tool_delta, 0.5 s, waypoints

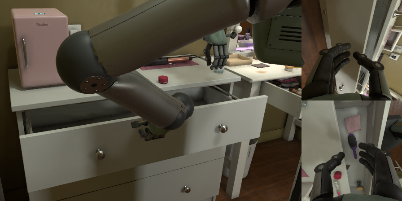R 275 334 1212, 1 100 0, 42 -1 -91, 36, tips 0 -28 145, 23 26 147, 0 26 147, -23 26 146. L 6 458 865, -34 63 70, -26 -78 57, 6, tips 0 12 143, 23 -11 146, 0 -11 146, -23 -11 146. Camera 624, 2 39 92, 100 -4 0

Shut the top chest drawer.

R500500500500500500501t500500500i500501500m500500500r500500501 L499474526494500500507t500504502i500496501m500496501r500496501
